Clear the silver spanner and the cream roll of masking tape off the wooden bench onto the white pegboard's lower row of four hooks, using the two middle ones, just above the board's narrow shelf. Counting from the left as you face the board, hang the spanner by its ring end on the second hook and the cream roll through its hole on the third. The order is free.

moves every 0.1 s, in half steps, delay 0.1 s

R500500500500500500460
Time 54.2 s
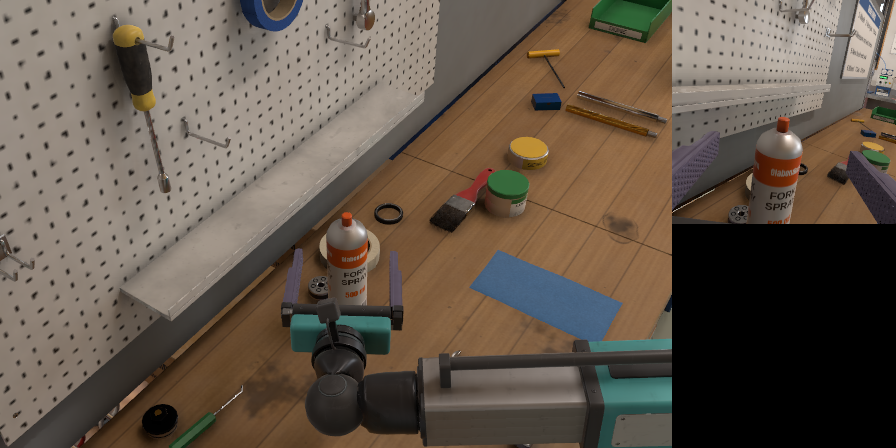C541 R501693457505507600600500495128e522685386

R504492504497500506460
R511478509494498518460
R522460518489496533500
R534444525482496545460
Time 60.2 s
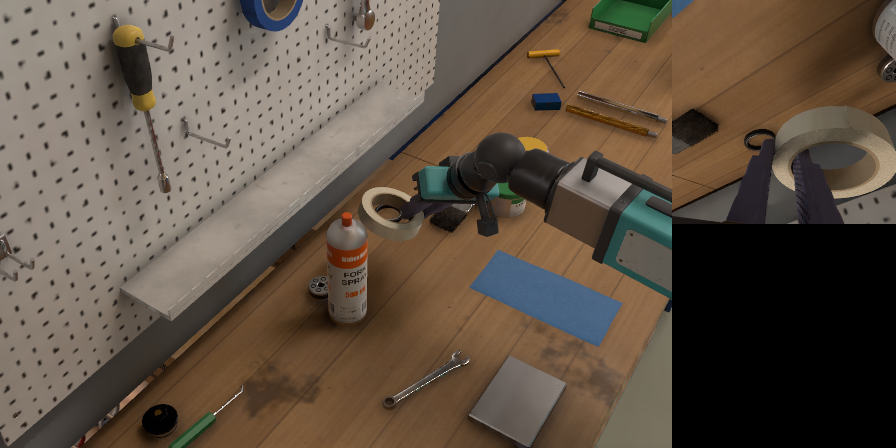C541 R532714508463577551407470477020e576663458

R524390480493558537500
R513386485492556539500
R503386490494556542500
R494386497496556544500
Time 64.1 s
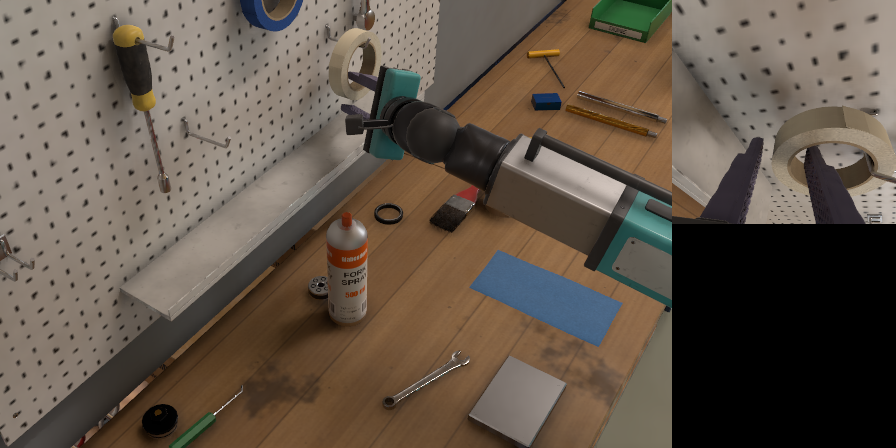C541 R504663525461528588520410538042e552648450

R515500489500500500496
R530502477
R544508458492496497500
R551516444485492493500
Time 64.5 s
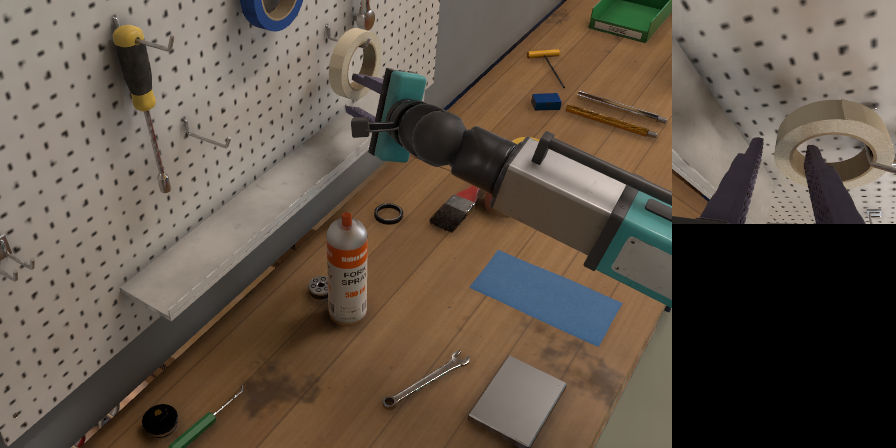C541 R507664522461528588520410538042e555648448

R550526434477486488500
R543536428471484487500
R533542423469482487500
R527548420469482485500
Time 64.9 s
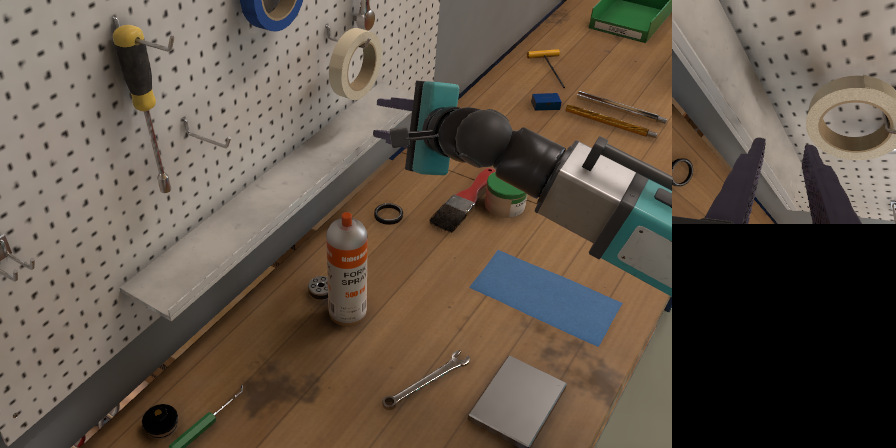C541 R517669509456543579510415552038e568644441

R521552420469482485500
R515556421467480487500
R511560421467480487500
R509562423469480487500
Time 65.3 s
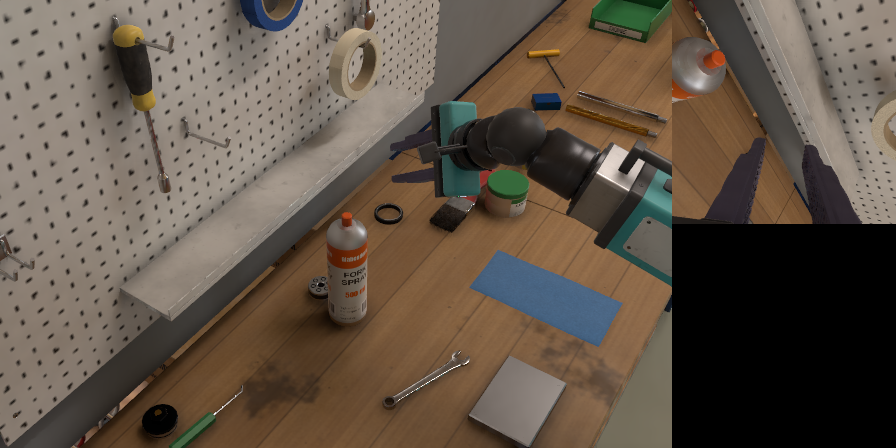C541 R522679492452563561494429570038e576642436

R505564422469480487500
R505566422469480487500
R505570422469480487500
R505574422469480489500
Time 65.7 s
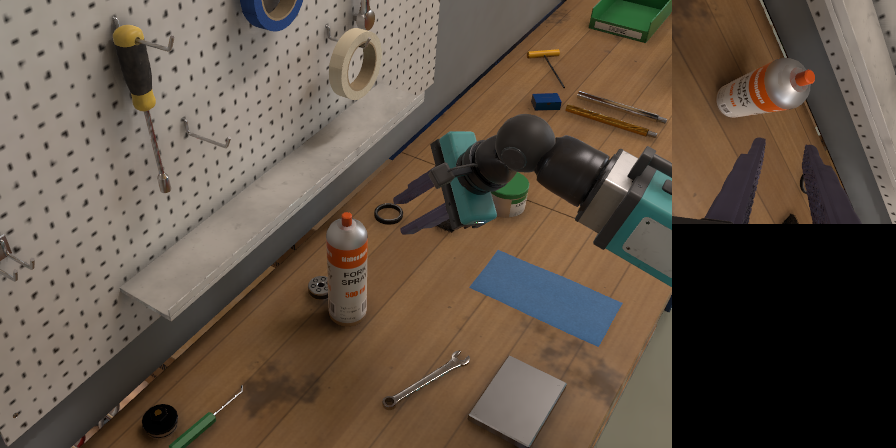C541 R524693475451579538478446581038e578644435

R505574424469480489500
R507576424469480489500
R507580426469480489500
R509584426469480489500
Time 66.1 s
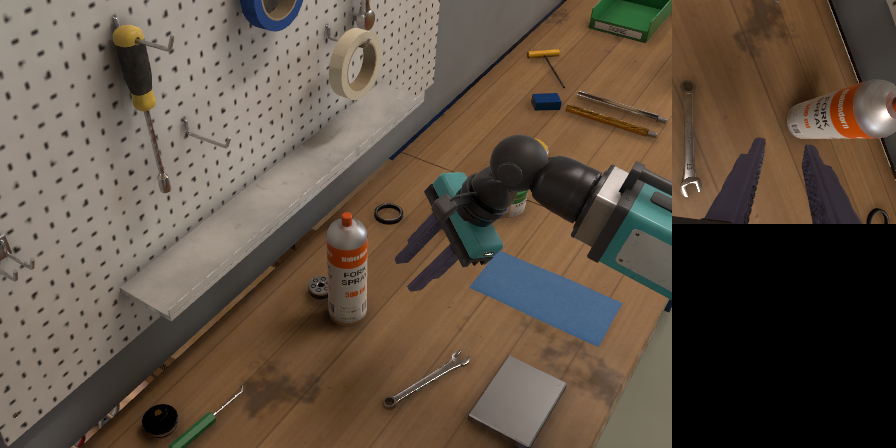C541 R525709459454588513462467587038e578652436

R510584431469480491500
R512584435469480491500
R511574447472482493500
R510560461478486494500
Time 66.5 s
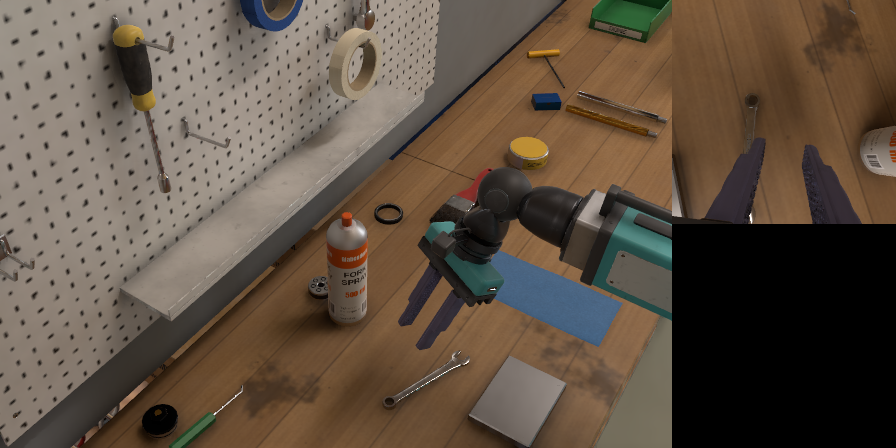C541 R527727444461591487448490585038e576664439

R508544475
R505530486496498498500
R503514492
R500504498
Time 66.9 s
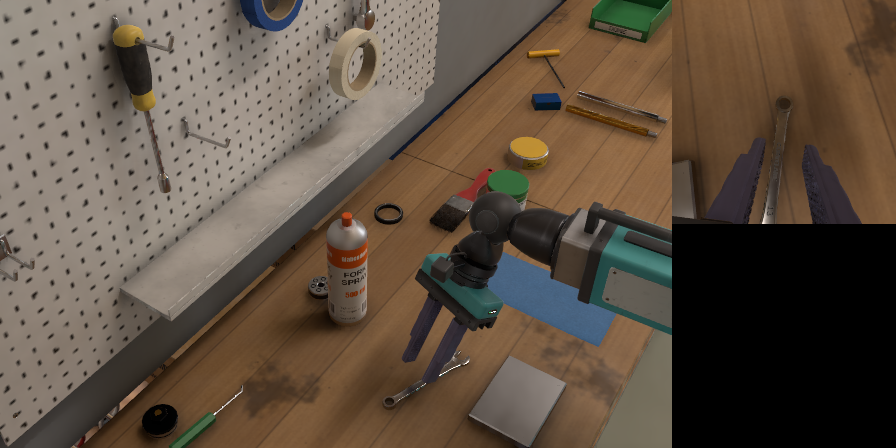C541 R529737438464590476443499582038e575673441

hold
hold
R498512496498500500500
R495526493
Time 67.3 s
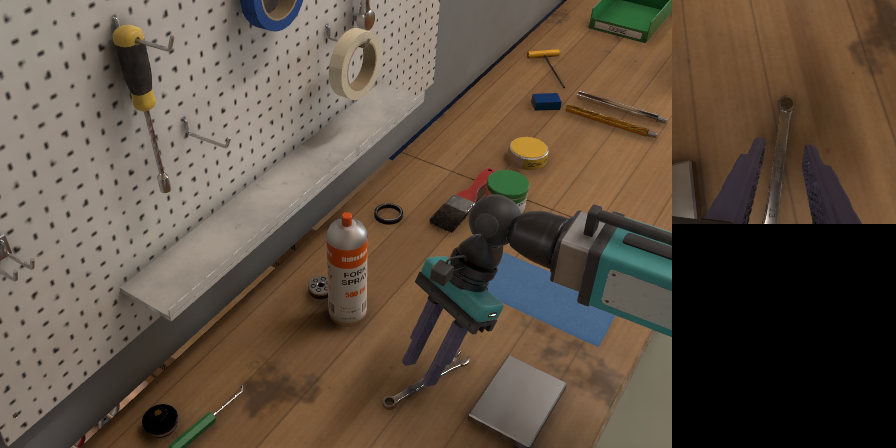C541 R529738437464590476443500582038e575674441

R495530493
R497526494500498500500
R498516496
hold
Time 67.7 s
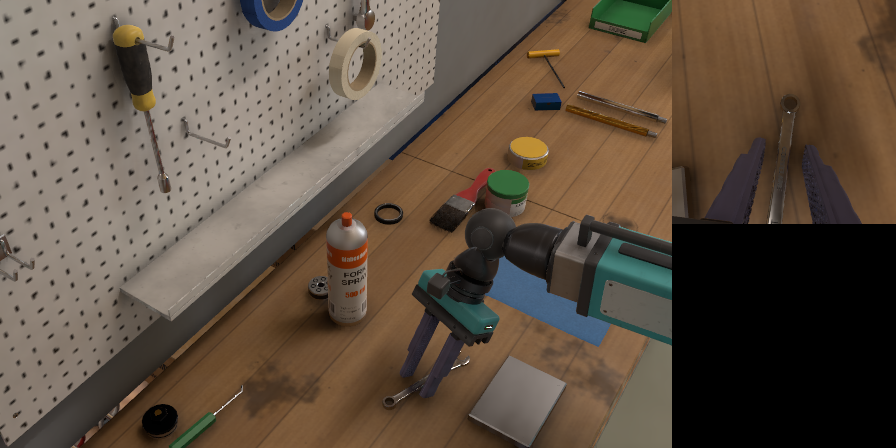C541 R528744436465590474442500581038e574678440

hold
R500498502500500500462
hold
R500500500
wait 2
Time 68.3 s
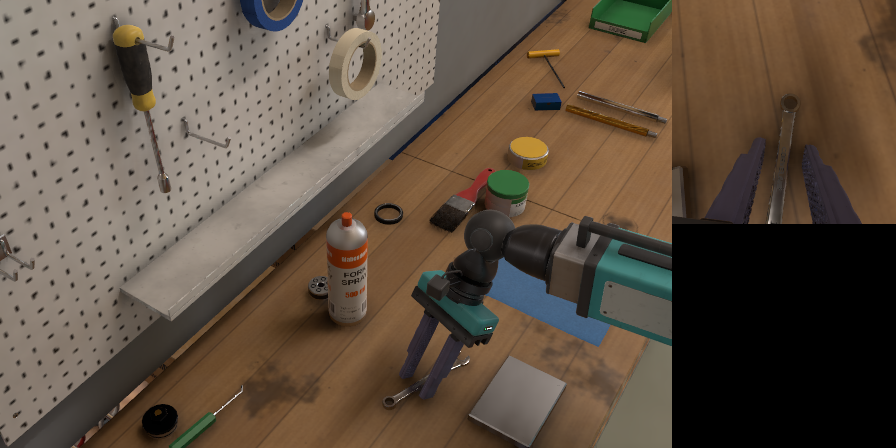C541 R528744436465590474442500581034e574679440

hold
hold
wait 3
R498482502502500504500
R494462503503500506500
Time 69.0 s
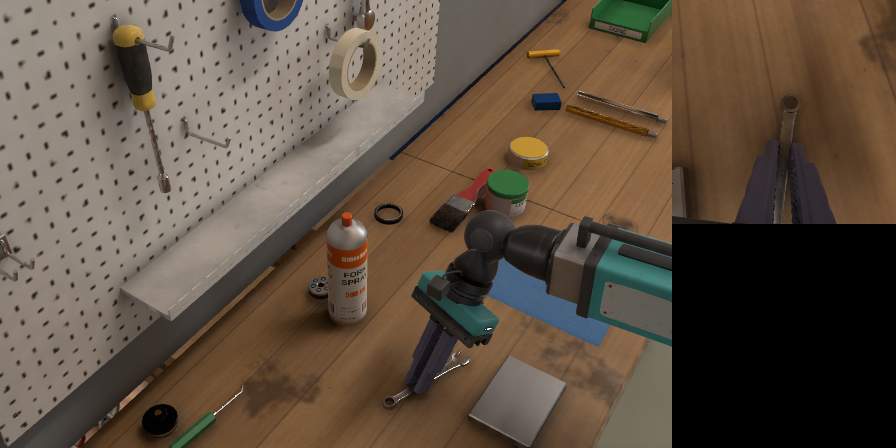C541 R528744436465590474442500581012e574679440

R488440503505500511500
R478426504507502517500
R460416502504502524500
R440412498501502532500
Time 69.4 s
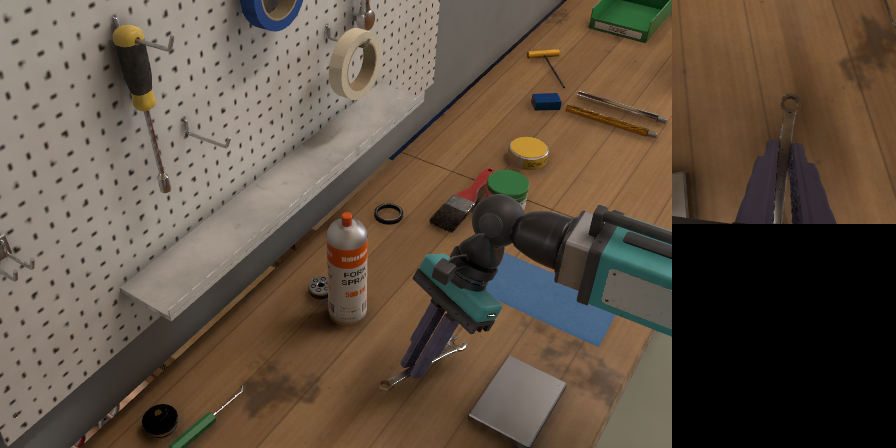C541 R525732437458588478442493581012e576671438

R422418493497504538500
R411426484492506541500
R406432477488508545500
R404434475483512549500
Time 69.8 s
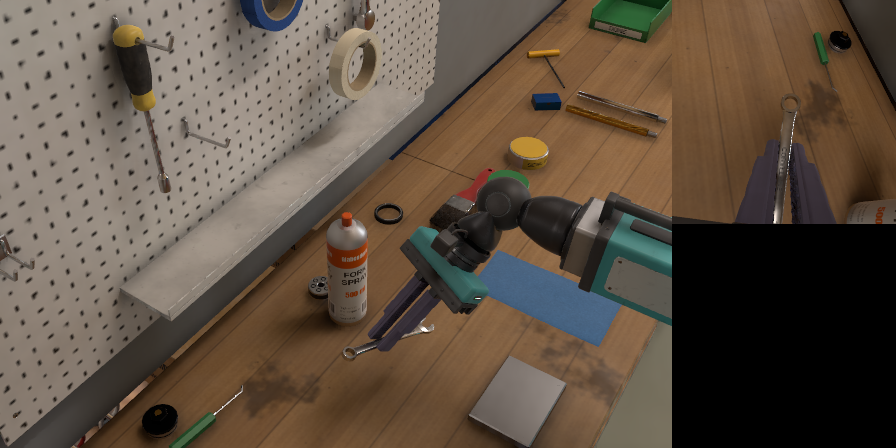C541 R510715435436574478448480583012e576665437

R404434473479516552500
R406430475477522552500
R414424478473528550500
R421418483471532550500
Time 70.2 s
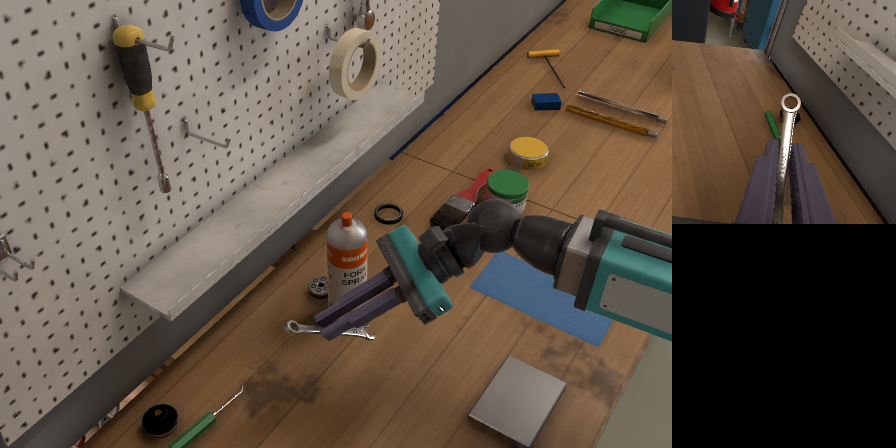C541 R490701430413544478466477591012e573670432

R433414488472538546500
R444414495470542539500
R462428501473538530500
R476442504478532520500
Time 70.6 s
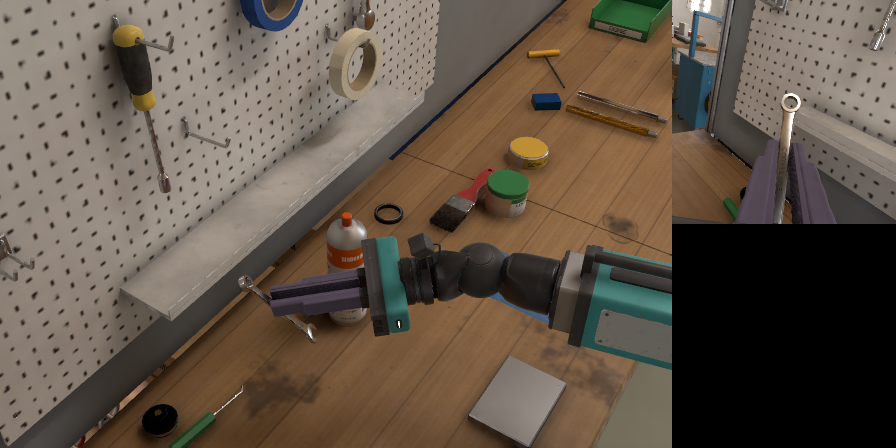C541 R475683427401511498497491600012e568674419

R484444505480528516500
R486444505481528514500
R489444509479530510500
R493442513477532508500
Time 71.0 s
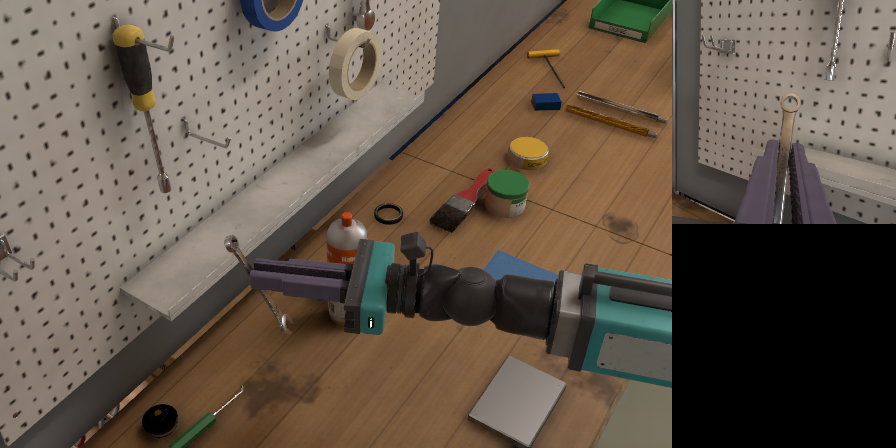C541 R470671428402500519519507598012e563671408

R499442516475532506500
R503446516476530502500
R506444521474532500500
R510440525470540495500
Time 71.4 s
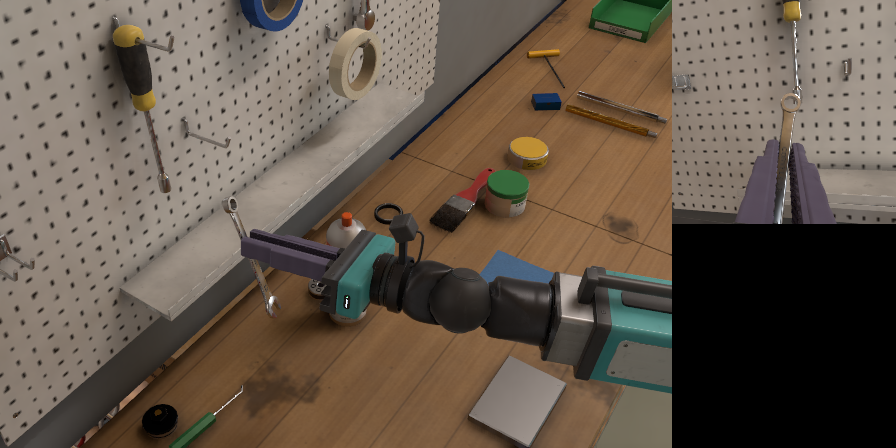C541 R470660431409502541540525588012e558661398

R515438532465544491500
R519442534461544484500
R521450536462540478500
R515462534466532477500
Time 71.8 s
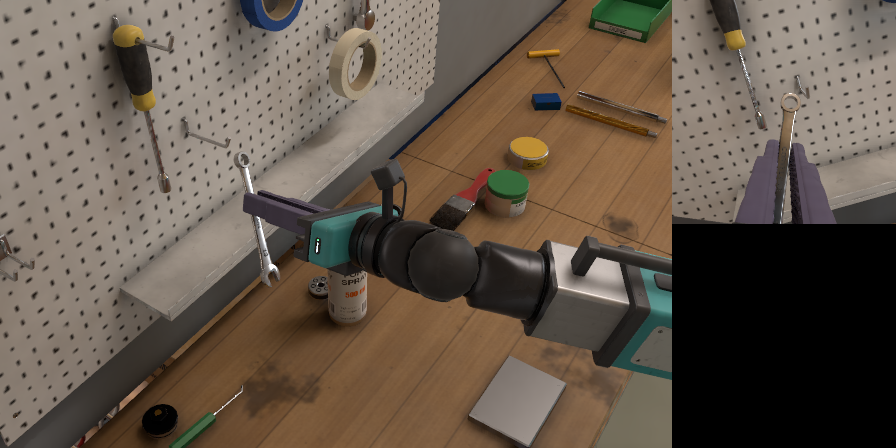C541 R473648437425521563565540564012e549639390

R509476529474524480500
R502488520483518484500
R499494514489512489500
R495498512491508491500
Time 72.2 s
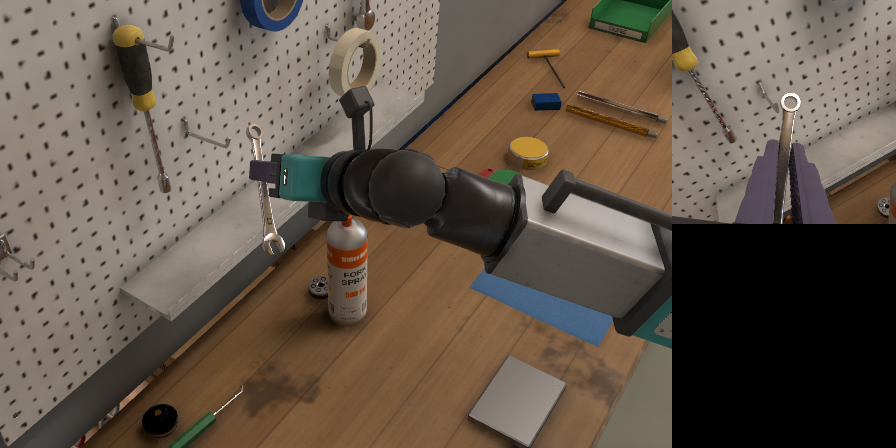C541 R475642443443544569582540542012e538620392

R497498510493506493500
R497498506494504495500
hold
R500500500500500500500
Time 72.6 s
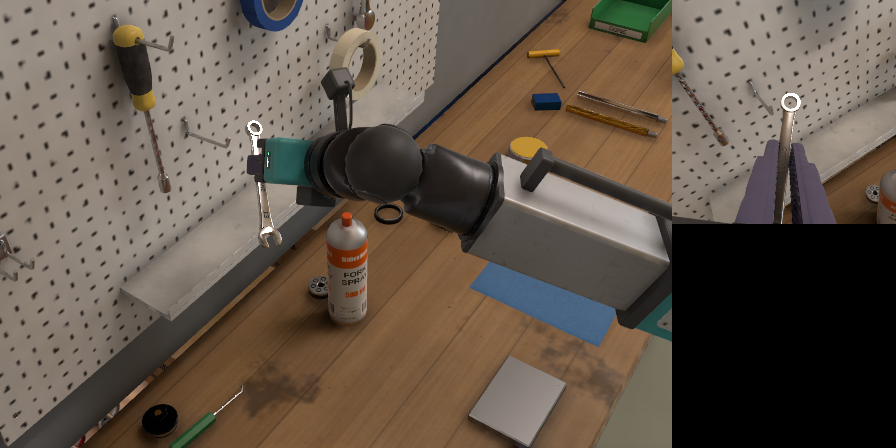C541 R474642444449551569586537536012e533615394

hold
hold
R492496499
R480494498
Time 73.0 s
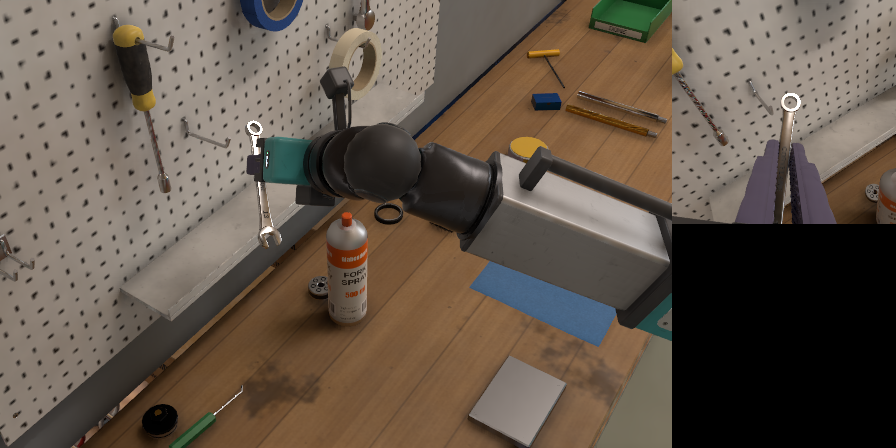C541 R474642444449551569586537536012e533615394

R472496497
R472502497
R478508500
R484514503
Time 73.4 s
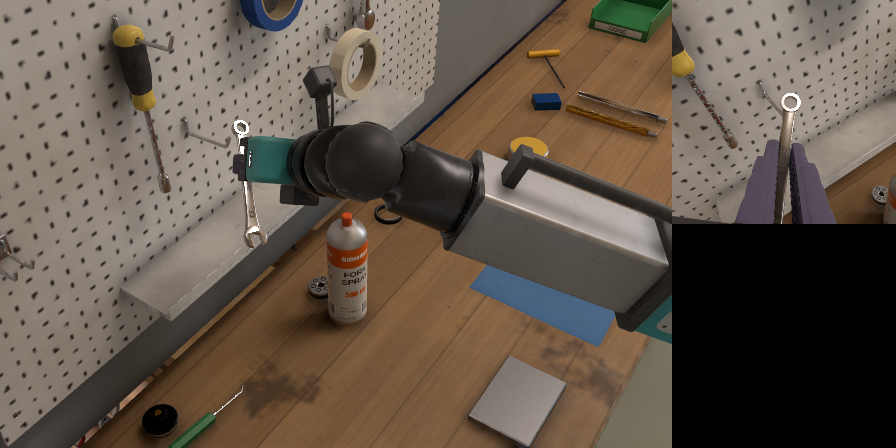C541 R469641444449551569586537536012e528615393

R489518505
R491518505
R493516505
R493514505
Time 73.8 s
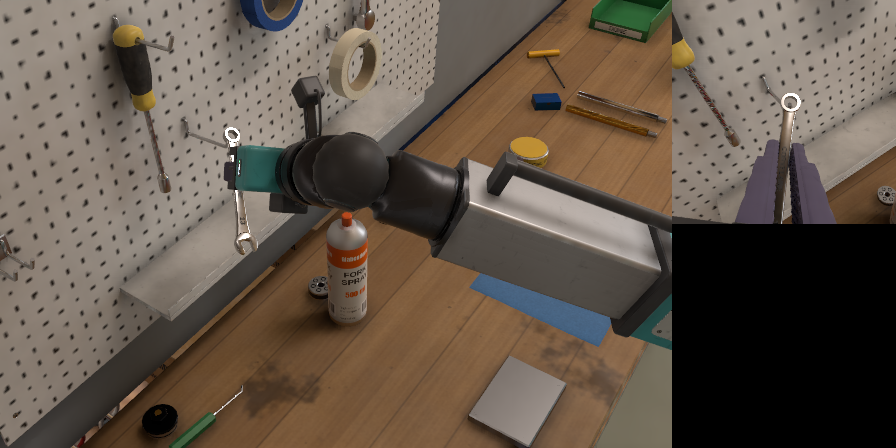C541 R466645445449551569586537536012e526618394

R493514505504498504500
R493514505509498509500
R493514505514498517500
R491514507520498524500
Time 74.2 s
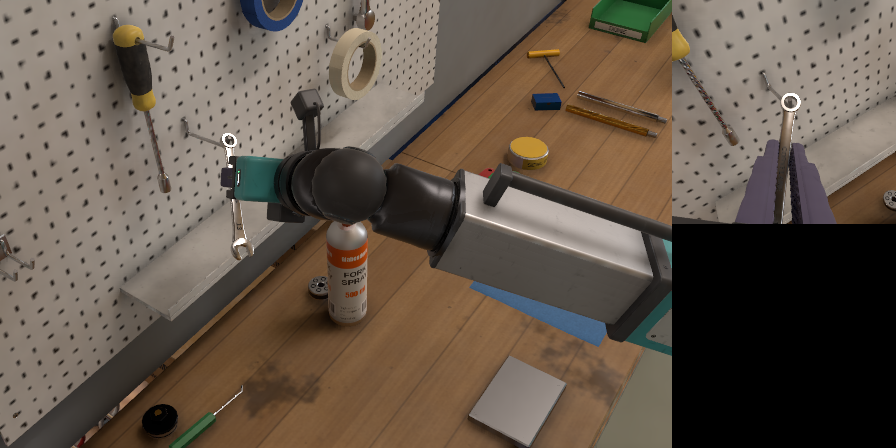C541 R465648446447547570584539538012e526623394

R491516509524498528500
R489514509525498530500
R487512509525498530500
R487510511525498530500
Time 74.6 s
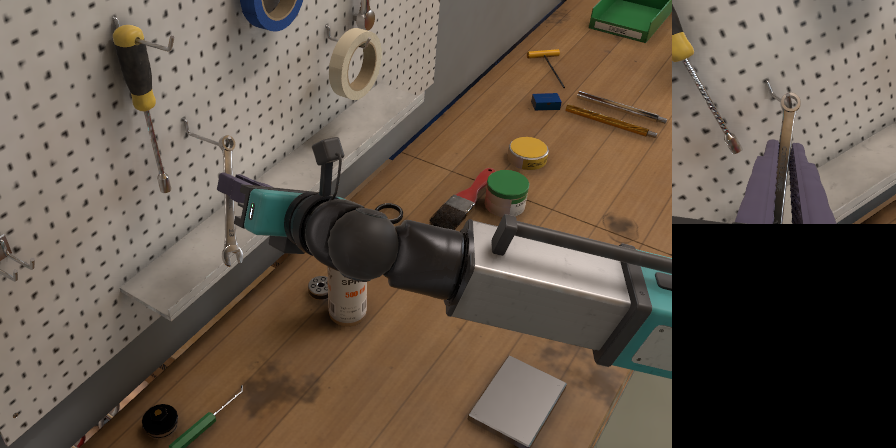C541 R463651448439524575575548546012e530639393

R485508513525498530500
R485508513525498530500
R485506515527498529500
R485504515530498525500
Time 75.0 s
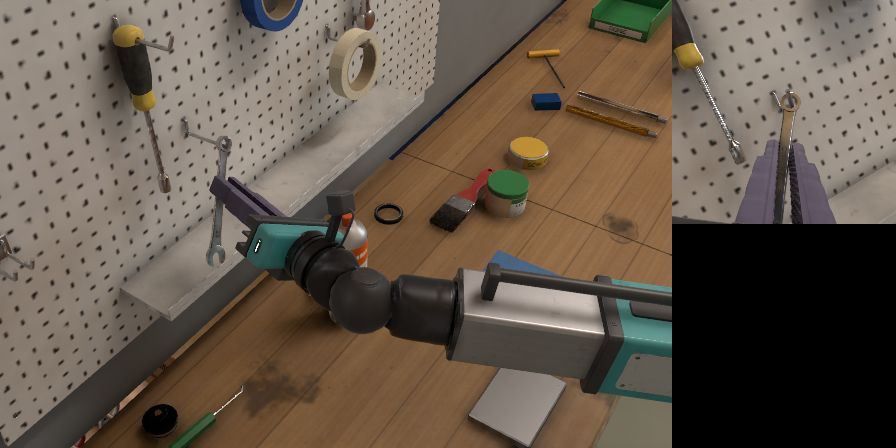C541 R460653450435496576563554556012e530658394

R491506513533496513500
R499508514534494501500
R505508516535494491500
R507506515536496485500
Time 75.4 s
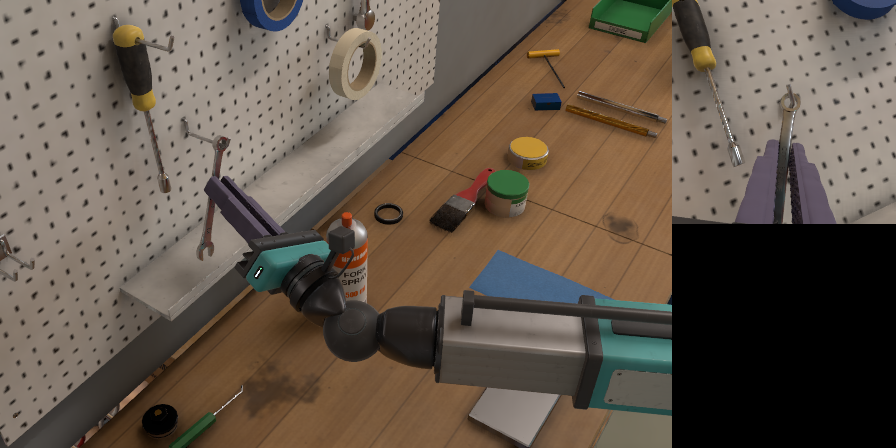C541 R458655453435473571556545569012e529673400

R509506515536496481500
R509504515534496481500
R507504515532498483500
R505504512527498486500
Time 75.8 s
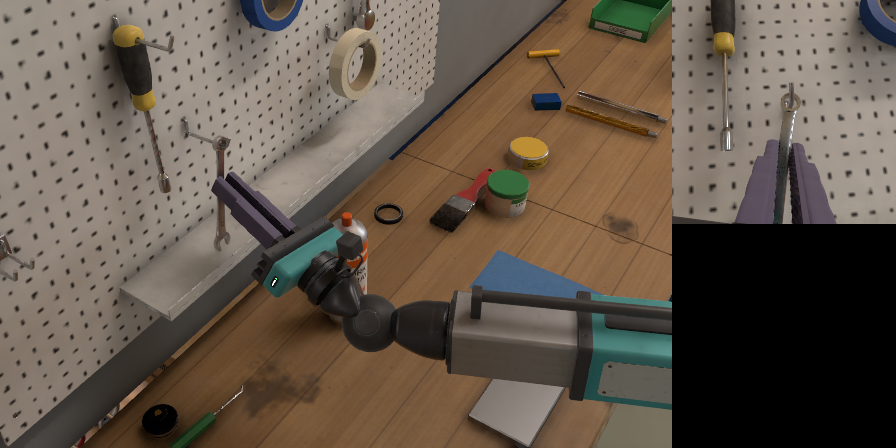C541 R460656456429464560558519580012e534680409

R505502509521498490500
R503500506515498493500
R502498504506500497500
hold
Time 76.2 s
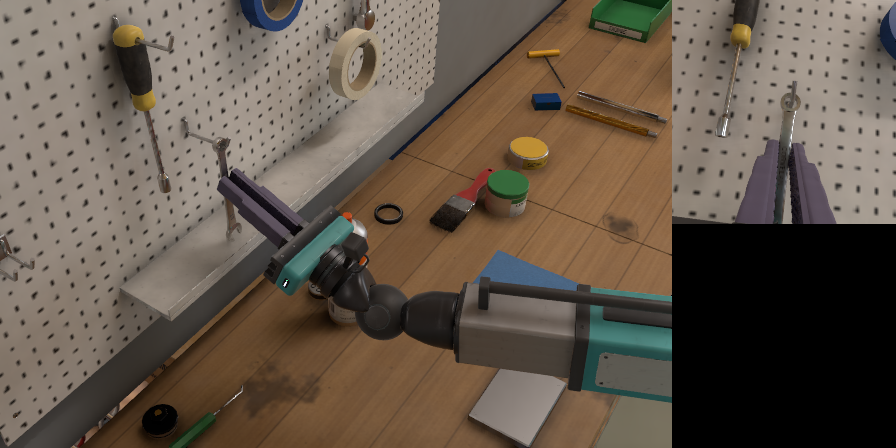C541 R460657458425461553557501582012e537682415

hold
hold
R500500500500500500530
hold
hold
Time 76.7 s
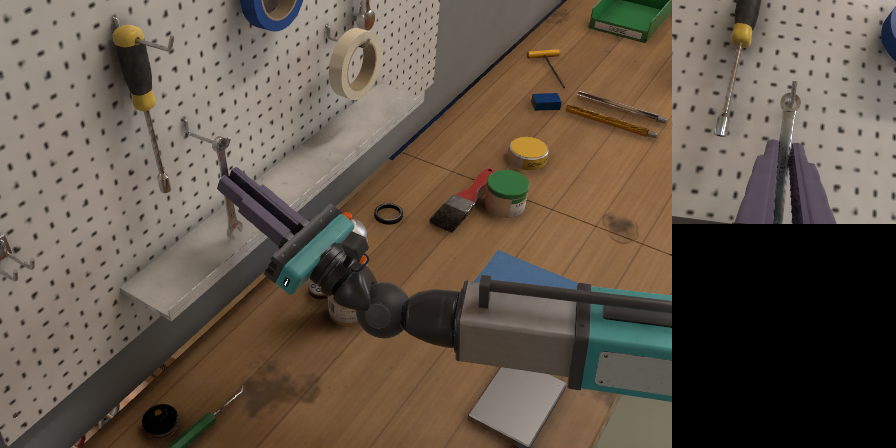C541 R460657459425461553557500582012e537682415

hold
hold
hold
R502500500
R515506489
